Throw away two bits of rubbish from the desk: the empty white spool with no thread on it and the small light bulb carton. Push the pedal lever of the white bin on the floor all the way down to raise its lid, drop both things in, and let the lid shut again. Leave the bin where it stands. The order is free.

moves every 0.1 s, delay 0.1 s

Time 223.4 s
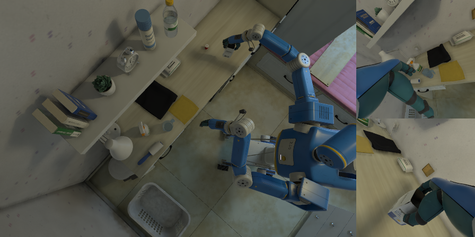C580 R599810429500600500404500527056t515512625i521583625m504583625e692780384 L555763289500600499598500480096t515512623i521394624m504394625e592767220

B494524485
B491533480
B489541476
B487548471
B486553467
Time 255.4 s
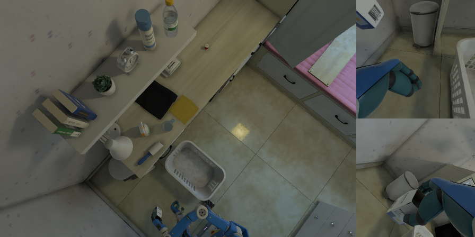C580 R458940114492595532427473563056t515511624i521583625m504583626e548914131 L500989131532584545594468493000t514453621i521449625m504453623e498983036

B500545496
B500538497
B500531498
B500524498
B500516499
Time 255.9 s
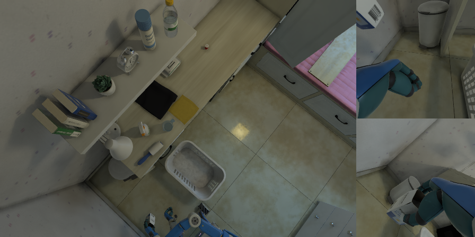C580 R445940102492595532428473564056t515511624i521583625m504583626e536914118 L488989118532584544594468492000t514453621i521449625m504453623e484983024

B500508500
hold
hold
hold
hold
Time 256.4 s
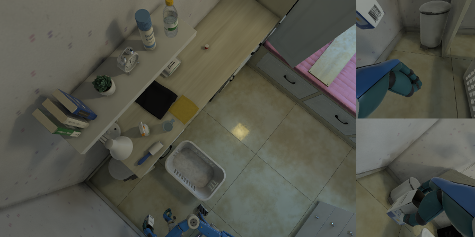C580 R444940101492595531428473564056t515511624i521583625m504583626e535914117 L487989117532584544594468492000t514453621i521449625m504453623e483983022

hold
B503500500
B510501500
B521502499
B531503499
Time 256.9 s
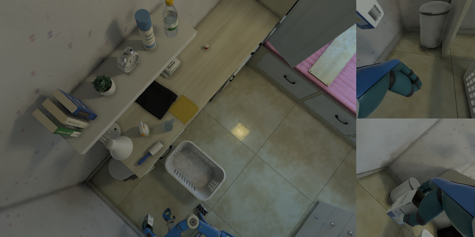C580 R441939104492594532428472564056t515511624i521583625m504583626e532914119 L484989120532584544594468492000t514453621i521449625m504453623e480983025

B540504499
B548505499
B556506498
B562507498
B567507498
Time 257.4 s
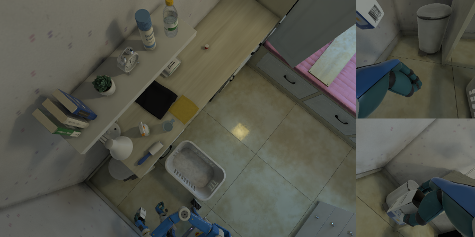C580 R421939121492595532428473564056t515511624i521583625m504583626e512914136 L464989137532584544594468492000t514453621i521449625m504453623e460983042

B569507498
B573507498
B573508498
Rt501514499 B571508498
B568507498
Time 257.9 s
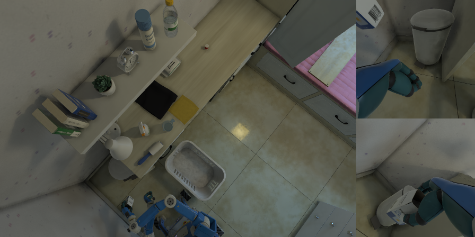C580 R393940146492595532429473565056t515511624i521583625m504583626e485914160 L436989161533584544594468491000t514453621i521449625m504453623e432983066

R501498500 B564506498
B559506498
B552506498
B544505499
B536504499
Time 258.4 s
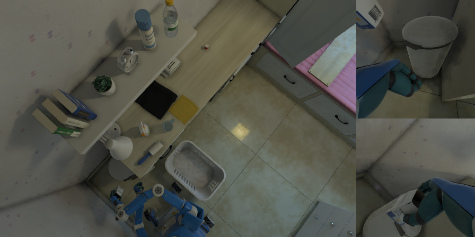C580 R372940166493595532429473565056t515512624i521583625m504583626e463914179 L415989181533584543594468490000t514453621i521449625m504453623e409983086

L501498500 B526503499
B516502499
hold
hold
hold
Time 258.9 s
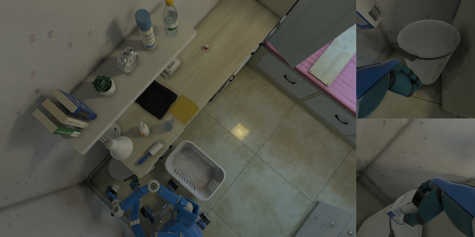C580 R366940171493595532429473565056t515512624i521583625m504583626e457914184 L409989186533584543594468490000t514453621i521449625m504453623e403983091

hold
L499502499
L494519492500500502500
L487538485500500504500
L482551485499499505500
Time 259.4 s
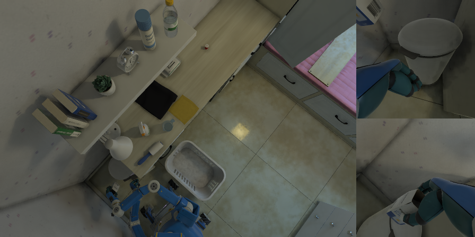C580 R366940171493595532429473565056t515512624i521583625m504583626e457914184 L407997183531585543595470490000t514453621i521449625m504453623e404985085

L481553490498498505500e501509473
L481555495498498504500e501506480
L481554498499499503500
L479554500
L479551500500499501500
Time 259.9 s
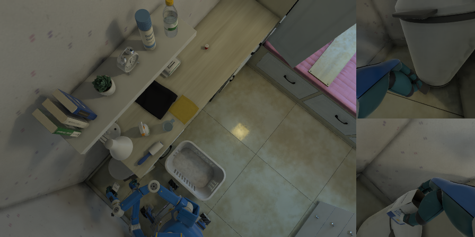C580 R366940171493595532429473565056t515512624i521583625m504583626e457914184 L397999181526587542597475492000t514453621i521449625m504453623e405989076

L480544500
L482537501e500500500
L484530502
L486524502
L488522502500500500500
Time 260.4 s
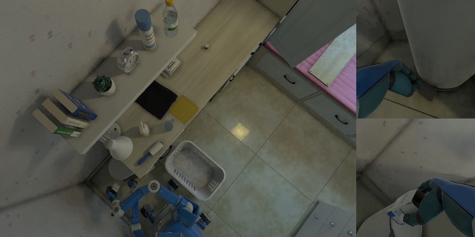C580 R366940171493595532429473565056t515512624i521583625m504583626e457914184 L388999181525587542597475493000t514453621i521449625m504453623e406989075

L489519502
L493511501
L497503500
hold
hold
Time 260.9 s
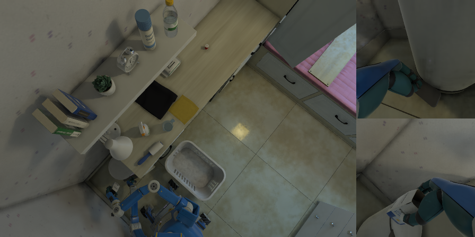C580 R366940171493595532429473565056t515512624i521583625m504583626e457914184 L385999182525587542597475493000t514453621i521449625m504453623e406989077

L500510501
L500520502
L501525502
L501520501
L500517499
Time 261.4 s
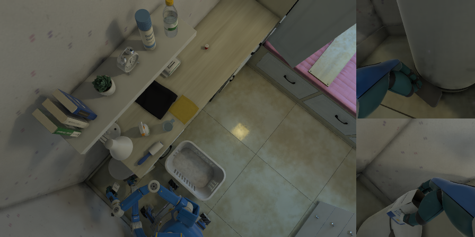C580 R366939171493595532429473565056t515512624i521583625m504583626e457914184 L385999183525587542597476493000t514453621i521449625m504454622e408990079

L501519498
L503523498e503500506
L503526498m500504498
L503525498
L504523497t505471483m500505498
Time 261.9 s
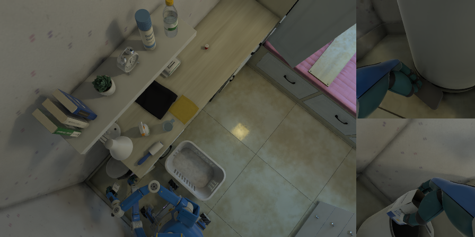C580 R366939171492594532430472565056t515512624i521583625m504583626e457914184 L384999183525587543597476493000t516454622i521449624m506457621e409989081

L504518498
hold
hold
hold
L504513497
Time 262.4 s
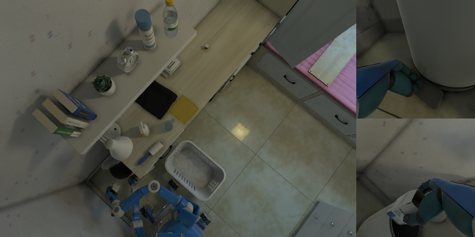C580 R366939171492594532429472565056t515512624i521583625m504583626e457914184 L384999183524587543597477493000t515454621i521450624m505457621e410990082

L504516497
L504517497
hold
hold
R502507520500500499500
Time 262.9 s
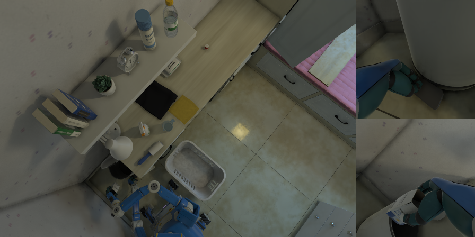C580 R366939171492594532430472565056t515512624i521583625m504583626e457914184 L384999183524587543597477493000t515454622i521451624m505458621e410990082

R504514539501501499500
R504520551502503498500
R502521548503503498500
R501520544504504497500
R501518539503504498500t502513499i500492500m500494498
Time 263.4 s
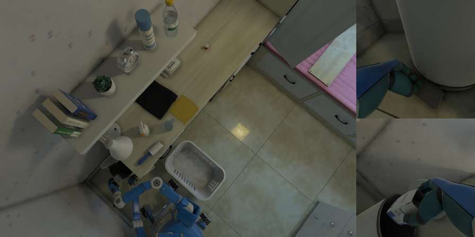C580 R368947191497593536431472567056t515512624i521583625m504583626e463918192 L384999183524587543597477493000t515454622i521451624m505458621e410990082

R500514532503503498500
R501513528
R500512524502501498500
R500510521
R500506512
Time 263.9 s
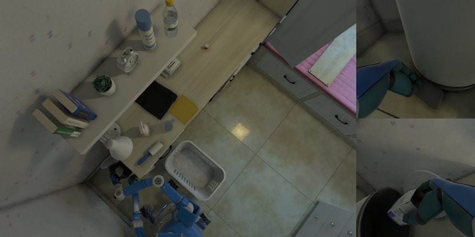C580 R369953205501592539433471568056t517511625i521583625m504583625e465921194 L384999183524587543597477493000t515454622i521451624m505458621e410990082

R500503506e501496502
Rt499514498e501496501
hold
hold
R500502500t500507500i500496500m500497500
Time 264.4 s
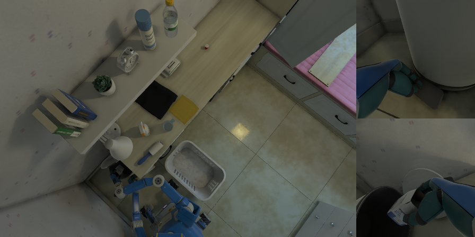C580 R369954206500592539433471568056t516511624i521583625m504583625e466920194 L384999183524587543597477493000t515454622i521451624m505458621e410990082

Rt501500500i500500501m500499500
R499500500t501498500i500502500m500502500
R499498500t501496500i500504500m500504500
R499496500t500490500i500510499m500511500
R500495501t499483500i500516500m500516500
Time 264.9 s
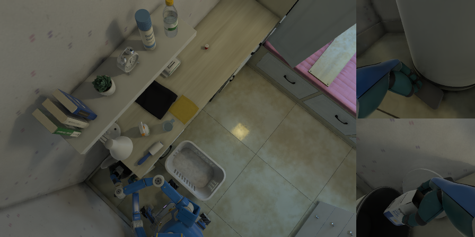C580 R369953206500592540433471568066t516506624i521588626m504588625e466920194 L384999183524587543597477493000t515454622i521451624m505458621e410990082

Rt499487500i500512500m500512500
Rt499494500i500505500
hold
hold
hold
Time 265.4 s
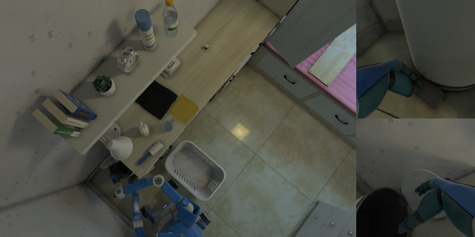C580 R369952206500592540433471568090t515494625i521599626m504599625e466919194 L384999183524587543597477493000t515454622i521451624m505458621e410990082

hold
R498503501
R498504501
R498504501
hold
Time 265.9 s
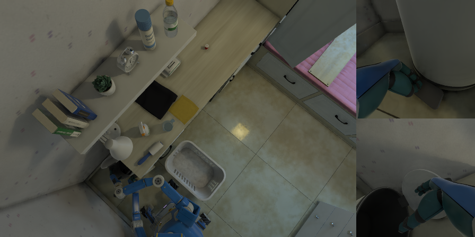C580 R369953206500592539433471568090t515494625i521599626m504599625e466920194 L384999183524587543597477493000t515454622i521451624m505458621e410990082

hold
R500500498
R499497484499499501500
R498492467498498502500
R498486457496497502500
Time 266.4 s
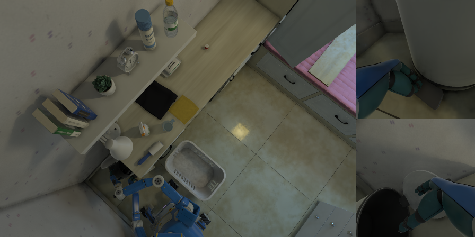C580 R368951200499592538432471568090t515494625i521599626m504599625e465920193 L384999183524587543597477493000t515454622i521451624m505458621e410990082

R499483456496496502500
R498482457496496502500
R497482457497497502500 L505514496
R495483457497498501500e486489484 L505508496
R495486459498499501500e486488482 L504501496e503500502
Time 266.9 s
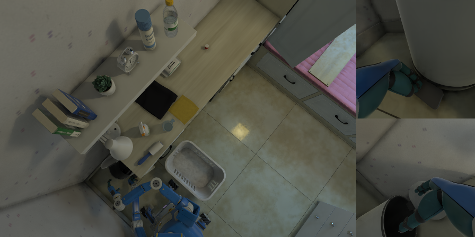C580 R367942178493594533430472565090t515494625i521599626m504599625e460916188 L384999183524587543597476493000t515454622i521450624m505457621e410989082

R496490473 L504491496e497501495
L502480498e493502491
R501498499499500500500 L501465499e490500489
L502456498e491498489
L508453498e492498489
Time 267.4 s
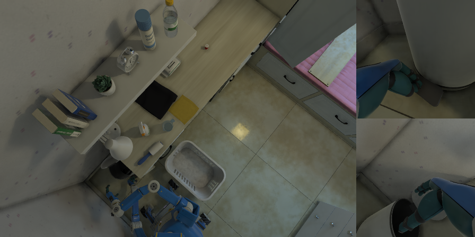C580 R366940171493595531430473566090t515494625i521599626m504599625e457914184 L385999182525587542597476493000t515453621i521449625m505457621e407990078

L514454497e494499491
L518455497e497500494
L520455497e498499497
L521456499
L520455500
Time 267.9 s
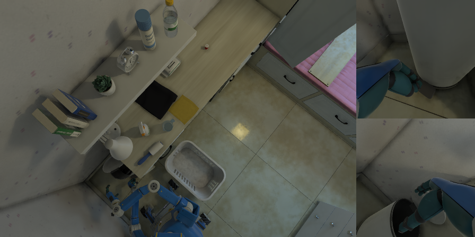C580 R366940171493595531430473566090t515494625i521599626m504599625e457914184 L394999180525587542597476493000t515453621i521449625m505457621e405989075

L519455501
L518455501500501499500
L517454500501502498500e495495510
L515453500502502498500e493493511
L515455503501501497500
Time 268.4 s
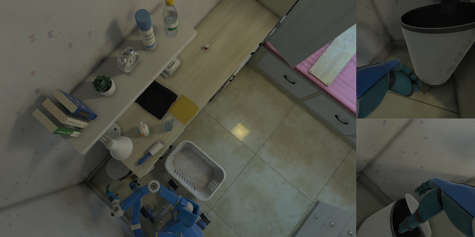C580 R366940171493595531430473566090t515494625i521599626m504599625e457914184 L402999180527586543596474491000t515453621i521449625m505457621e404988079

L516455508501501496500
L516456513501501495500
L514459515501501496500
L509473511
L504488504
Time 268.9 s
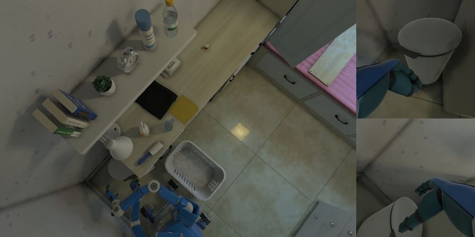C580 R366940171493595531430473566090t515494625i521599626m504599625e457914184 L409989186533584544594468490000t515453621i521449625m505457622e404983091

hold
L500499500500500500500
hold
hold
hold
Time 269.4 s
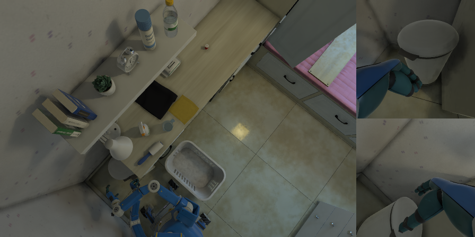C580 R366940171493595531430473566090t515494625i521599626m504599625e457914184 L409989186533584543594468490000t515453621i521449625m505457622e404983091

R501496499
L501499501
R501496499
hold
R501498500
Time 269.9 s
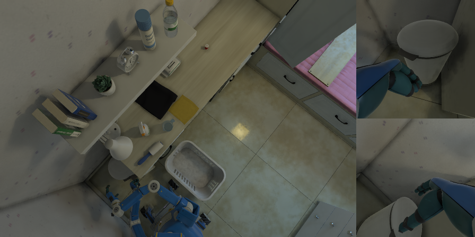C580 R366940171493595531430473566090t515494625i521599626m504599625e457914184 L409989186533584543594468490000t515453621i521449625m505457622e404983091

hold
hold
B496499500
B488498501
B478496501
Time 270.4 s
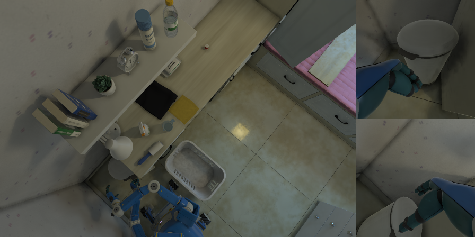C580 R367940170493595531429473566090t515494625i521599626m504599625e459914183 L411990185533584543594468490000t515453621i521449625m505457622e406983090

B468494502
B459492502
B452490503
B445489503
B438488504
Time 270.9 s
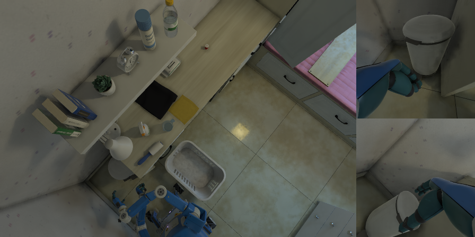C580 R385940156493595531429473565090t515494625i521599626m504599625e476914170 L428989171533584544594468491000t515453621i521449625m505457622e424983077

B434487504
B431486504
B429486504
B428486504
B430486504
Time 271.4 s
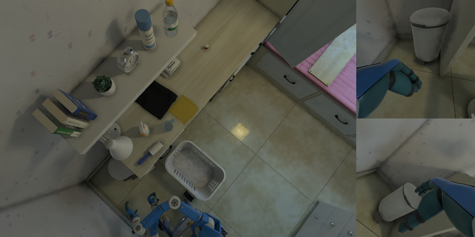C580 R414939133492595531428473564090t515494625i521599626m504599625e504914148 L456989149532584544594468492000t515453621i521449625m505457622e454983054

B432487504
B436487504
B441488503
B448490503
B455492502
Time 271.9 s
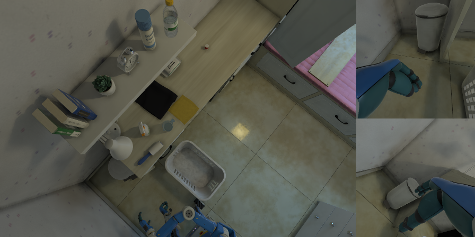C580 R440939113491595531427473563090t515494625i521599626m504599625e530914130 L482989130531584545595468493000t515453621i521449625m505457622e481983035

B463493502
B473494502
B482496501
hold
B498495501
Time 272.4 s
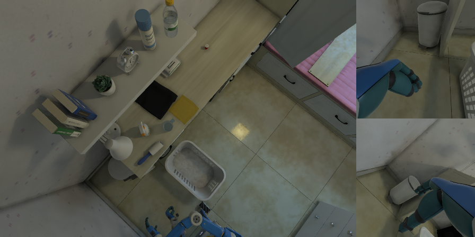C580 R450939105491595531427473563090t515494625i521599626m504599625e541914122 L493989122531584545595468494000t515453621i521449625m505457622e492983027

B500485502
B498471502
B498459503
B497449505
B497442505
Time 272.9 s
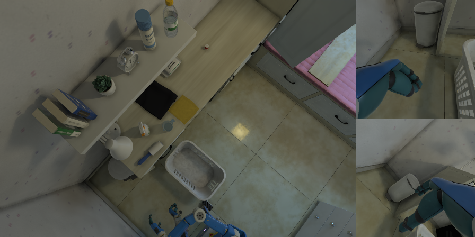C580 R461940115491595531426473562090t515494625i521599626m504599625e552914133 L503989132531584545595468495000t515453621i521449625m505457622e503983037

B496437506
B496434506
B495432506
B495434505
B496438505
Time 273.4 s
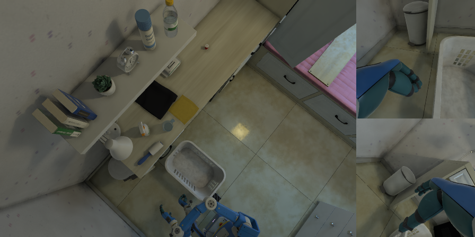C580 R485940135490595531425473560090t515494625i521599626m504599625e574914155 L527989153530584546595468497000t515453621i521449625m505457622e528983058

B497445505
B497453504
B498464503
B498476502
B499489501
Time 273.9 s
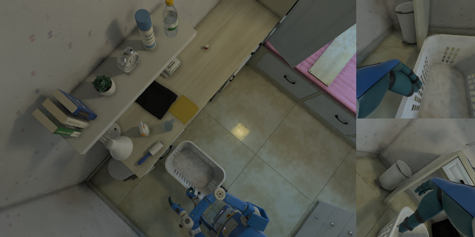C580 R500940149490595530424473559090t515494625i521599626m504599625e589914169 L541989167529584546595468498000t515453621i521449625m505457622e544983072

hold
hold
hold
hold
hold
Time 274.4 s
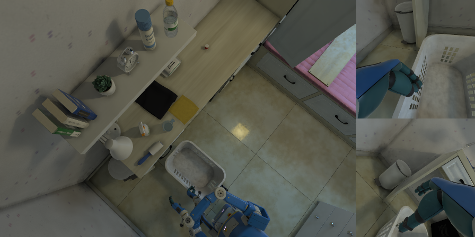C580 R500940149490595531424473559090t515494625i521599626m504599625e589914170 L541989167529584546595468498000t515453621i521449625m505457622e545983073

hold
L496495501498506504500t504475486i498520489m500502498
L491491503497512507500t501500501i500497501m499482506
L488488505496515509500t500535506i502465504m499459507
L489489506495516509500t499557503i502453501m499448505
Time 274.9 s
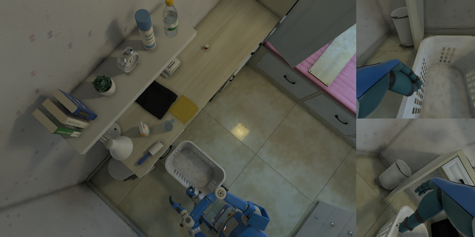C580 R500940149490595531424473559090t515494625i521599626m504599625e589914170 L539987168528587540596475487000t515456623i522440627m504442626e540980073

L491491507495516510500t500553501i499457498m500454499
L493493508495515510500t500532496i498476495
L495495510495515509500
L497496512495515509500t500504499
L498498513494515509500
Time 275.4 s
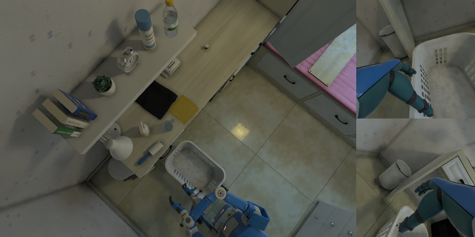C580 R500940149490595531424473559090t515494625i521599626m504599625e589914170 L535985172522594525592488464096t515510624i521400626m504396625e534973076

L499499515494515509500
L499499516493514509500
L498499517493514509500
L497498518493514510500
L496498519493515510500
